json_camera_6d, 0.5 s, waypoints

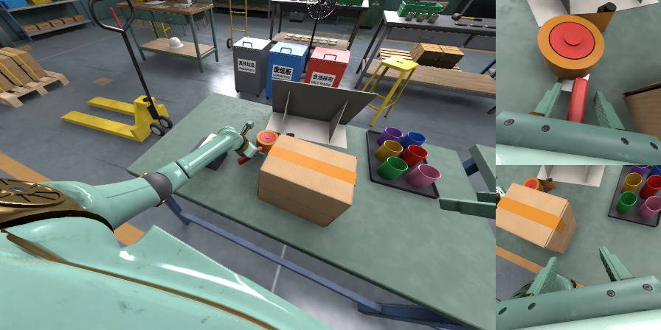R 397 65 296, -9 6 99, 99 -12 10, 70. L 43 -65 768, 54 15 83, 59 63 -50, 56. Base. Head 26 52. Camera 1359, 0 -62 -79
{"right": {"position": [0.397, 0.065, 0.296], "rotation": [-0.126, -0.991, 0.048, 0.988, -0.121, 0.096], "gripper": 0.070}, "left": {"position": [0.043, -0.065, 0.768], "rotation": [0.597, -0.761, -0.254, 0.593, 0.632, -0.499], "gripper": 0.056}, "base": [0.000, 0.000, 0.000], "head": [0.457, 0.906]}

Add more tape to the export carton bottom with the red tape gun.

{"right": {"position": [0.397, 0.065, 0.296], "rotation": [-0.126, -0.991, 0.048, 0.988, -0.121, 0.097], "gripper": 0.070}, "left": {"position": [0.047, -0.058, 0.780], "rotation": [0.600, -0.757, -0.258, 0.587, 0.636, -0.501], "gripper": 0.056}, "base": [0.000, 0.000, 0.000], "head": [0.456, 0.906]}
